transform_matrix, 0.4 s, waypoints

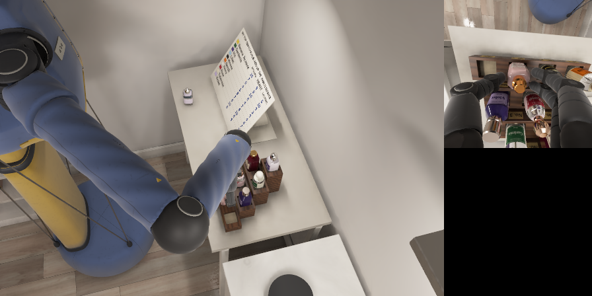R 583 -373 89, -1 5 -100, -1 100 5, 49, tips 0 -36 177, 15 35 178, -15 35 178. Base. Camera 383 -1058 1456, 14 54 -83, 97 -25 1
matrix: -1.000 -0.009 -0.009 0.583 -0.009 0.999 0.051 -0.373 0.009 0.051 -0.999 0.089; gripper: 0.049; thumb: 0.000 -0.036 0.177; index: 0.015 0.035 0.178; middle: -0.015 0.035 0.178
base: 0.000 0.000 0.000

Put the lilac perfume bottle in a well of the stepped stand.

matrix: -1.000 -0.009 -0.010 0.583 -0.010 0.999 0.051 -0.371 0.009 0.051 -0.999 0.158; middle: -0.015 0.034 0.178
